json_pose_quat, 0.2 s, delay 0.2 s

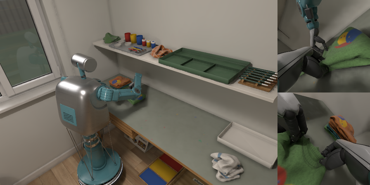R 607 -93 817, 0 -14 -99, 17 98 -14, 0, tips 15 45 121, 22 58 126, 5 56 125. L 480 -85 818, 34 6 -94, -93 -16 -34, 1, tips 18 -43 121, 22 -60 125, 3 -57 125. Base. Camera -763 -1158 1875, 69 50 -52, 54 -84 -9
{"right": {"position": [0.607, -0.093, 0.817], "rotation": [0.004, 0.086, 0.994, -0.069], "gripper": 0.000, "thumb": [0.015, 0.045, 0.121], "index": [0.022, 0.058, 0.126], "middle": [0.005, 0.056, 0.125]}, "left": {"position": [0.480, -0.085, 0.818], "rotation": [0.133, -0.754, 0.634, -0.113], "gripper": 0.001, "thumb": [0.018, -0.043, 0.121], "index": [0.022, -0.060, 0.125], "middle": [0.003, -0.057, 0.125]}, "base": [0.000, 0.000, 0.000]}

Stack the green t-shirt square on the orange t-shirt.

{"right": {"position": [0.607, -0.099, 0.825], "rotation": [0.005, 0.092, 0.993, -0.075], "thumb": [0.020, 0.075, 0.104], "index": [0.019, 0.030, 0.111], "middle": [0.005, 0.043, 0.118]}, "left": {"position": [0.481, -0.086, 0.825], "rotation": [0.133, -0.754, 0.634, -0.109], "gripper": 0.000, "thumb": [0.021, -0.073, 0.104], "index": [0.019, -0.032, 0.111], "middle": [0.004, -0.045, 0.118]}}
